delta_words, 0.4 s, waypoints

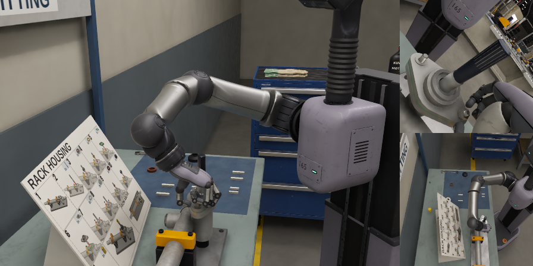R -8 436 806, 0 100 -1, 99 0 -11, 16, tips 14 20 91, 14 59 91, 5 37 62, -8 34 55. Base. Camera 572, 0 31 95, 100 1 0

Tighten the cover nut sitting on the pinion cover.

R right 2 near 1 ccw 18 open 1t500500500i500500500m500500500r500500499 B500500500
